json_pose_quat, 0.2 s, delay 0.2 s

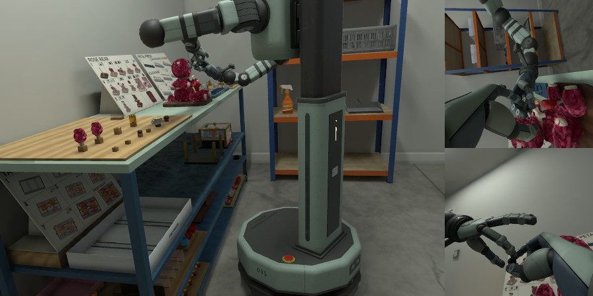R 501 51 965, -15 99 -3, 72 13 68, 4, tips 12 28 105, 13 52 106, 6 37 56, -8 35 50. L 494 65 977, 70 -12 -71, -1 98 -18, 70, tips 16 -12 105, 18 -62 106, 4 -127 87, -15 -120 83. Base. Camera -676 1108 1026, 67 -68 -28, -72 -69 -7
{"right": {"position": [0.501, 0.051, 0.965], "rotation": [0.325, -0.237, -0.679, -0.614], "gripper": 0.004, "thumb": [0.012, 0.028, 0.105], "index": [0.013, 0.052, 0.106], "middle": [0.006, 0.037, 0.056], "ring": [-0.008, 0.035, 0.050]}, "left": {"position": [0.494, 0.065, 0.977], "rotation": [0.374, -0.038, 0.923, -0.083], "gripper": 0.070, "thumb": [0.016, -0.012, 0.105], "index": [0.018, -0.062, 0.106], "middle": [0.004, -0.127, 0.087], "ring": [-0.015, -0.120, 0.083]}, "base": [0.000, 0.000, 0.000]}

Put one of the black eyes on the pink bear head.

{"right": {"position": [0.501, 0.050, 0.966], "rotation": [0.323, -0.237, -0.678, -0.616], "gripper": 0.000, "thumb": [0.013, 0.034, 0.103], "index": [0.014, 0.047, 0.104], "ring": [-0.008, 0.034, 0.050]}, "left": {"position": [0.477, 0.073, 1.003], "index": [0.017, -0.061, 0.106], "ring": [-0.015, -0.119, 0.084]}}
